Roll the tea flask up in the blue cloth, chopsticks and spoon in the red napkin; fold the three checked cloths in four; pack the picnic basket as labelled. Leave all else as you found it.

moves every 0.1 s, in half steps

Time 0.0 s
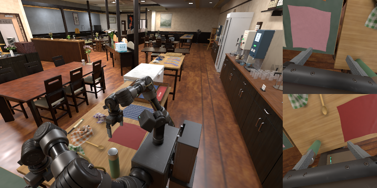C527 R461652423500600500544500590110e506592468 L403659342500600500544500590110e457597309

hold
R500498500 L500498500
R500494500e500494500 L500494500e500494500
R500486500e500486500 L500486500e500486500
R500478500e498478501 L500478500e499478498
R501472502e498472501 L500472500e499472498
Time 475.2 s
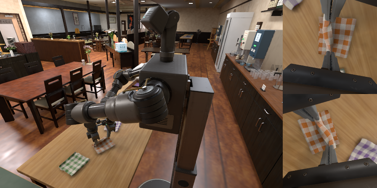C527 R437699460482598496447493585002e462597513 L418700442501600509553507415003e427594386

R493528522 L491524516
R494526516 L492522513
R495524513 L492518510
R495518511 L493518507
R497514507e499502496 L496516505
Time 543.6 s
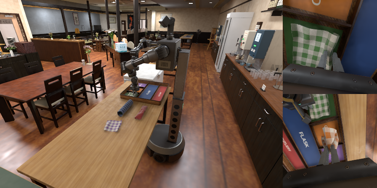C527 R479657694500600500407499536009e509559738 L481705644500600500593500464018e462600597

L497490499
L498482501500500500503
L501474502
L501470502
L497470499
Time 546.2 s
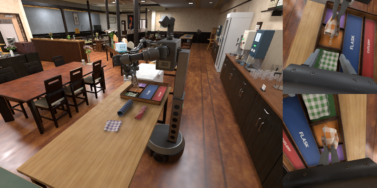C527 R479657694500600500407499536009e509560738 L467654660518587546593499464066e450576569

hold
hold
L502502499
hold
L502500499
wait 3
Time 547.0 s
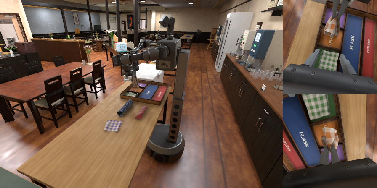C527 R479657694500600500407499536009e509559738 L467654660518587546593499464066e450576569

L504500524508500497503e502506506
L509502545515500494497e503518512
L512502557519500492500
L510500558519500492492
L508500555518500495500
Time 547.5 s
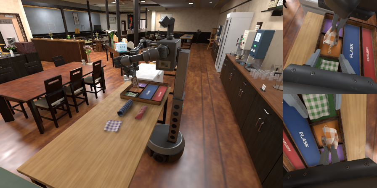C527 R479657694500600500407499536009e509560739 L469654672523579557593499464061e451581572

L509502552518500495500
L509506538
L508512526
L508518519502500499500
L508518516
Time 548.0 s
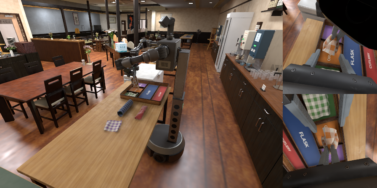C527 R479657694500600500407499536009e509560739 L471657680524574562593500464061e453587577

L507518514
L510518515
L508518516
L506518515
L505512511
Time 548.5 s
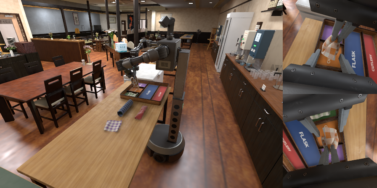C527 R479657694500600500407499536009e509560739 L473661684525574563593500464061e454591581

hold
hold
L501498497500498500488
hold
L502500499500500500500
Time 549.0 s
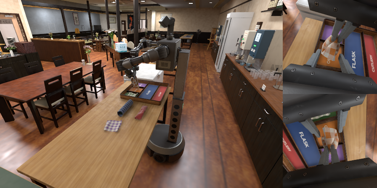C527 R479657694500600500407499536009e509560739 L473662684524574563594500465051e455591581

hold
hold
L500500500500500500489
hold
L502500499500500500489
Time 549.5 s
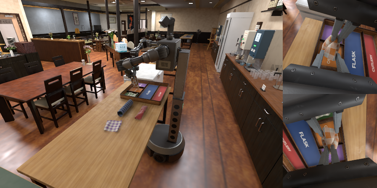C527 R479657694500600500407499536009e509560739 L473662684524574563593500464038e455591581

hold
L502500499500500500490
hold
L502498499500500500497
hold
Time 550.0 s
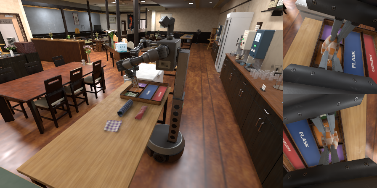C527 R479657694500600500407499536009e509560739 L474662684524574563593499464013e455591581

hold
hold
L501500502500500500493
L500500500
hold
hold
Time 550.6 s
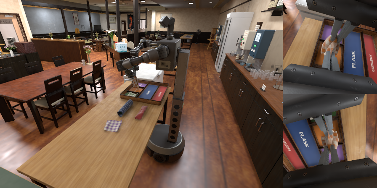C527 R479657694500600500407499536009e509560739 L474662684524574563593499464003e455591581

L502500499500500500497
hold
hold
L500500500
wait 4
R502484499 L500484500
R502464499 L498464501e490472500
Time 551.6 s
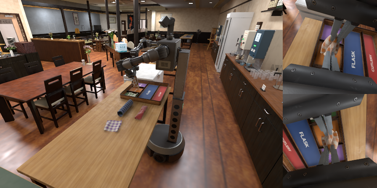C527 R479656694500600500407499536009e509559739 L474661684524574563593499464002e455591581

R503438501 L498440501e486456497
R503422501 L498426501e486450497
R503416501e509420499 L500416500e485448496
R501418502e512416497 L502418499e487448495
R501418502e513426498 L502416499e488446496
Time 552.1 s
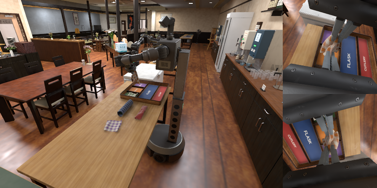C527 R479637694499600500407499536009e512543739 L474643684524574563594500465002e451579580

R502418499e516438502 L502416499
R502418499e517436496 L502418499
R502420499500500500506e521424488 L502420499
R499432498e518434488 L502432499
R500450500500500500521e514458493 L502450499
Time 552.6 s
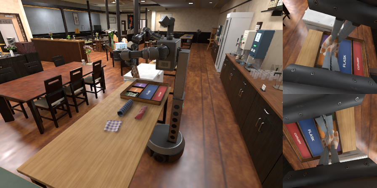C527 R480617694499600500407499536014e516525738 L474622684524574563594500465002e449565579

R500474500 L500474500
R498492501
L499500503
R498500501500500500514
hold
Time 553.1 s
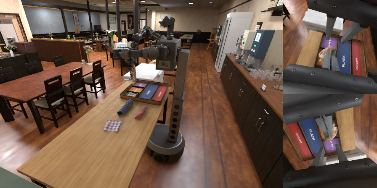C527 R479614694499600500407499536043e517523738 L474619684524574563593499464002e449563579

hold
R502500499
R500502500500500500514 L501500497
R502506506497500499500 L494500487497500502500
R506512513492500503514 L488500475492500503500
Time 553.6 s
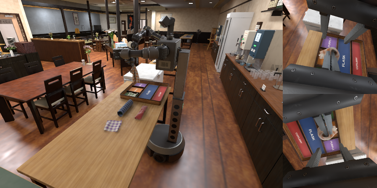C527 R479614694499600500407499536058e518523739 L474619684524574563593500464002e449563579

R512522521488500503500 L482498459486500505500
R515530529485500506514 L480498449483502507500
R517534532483502507500 L480498441480502509500
R516534530483500507514 L478500440480502509500
R514532531483500507500 L474498438480500509500
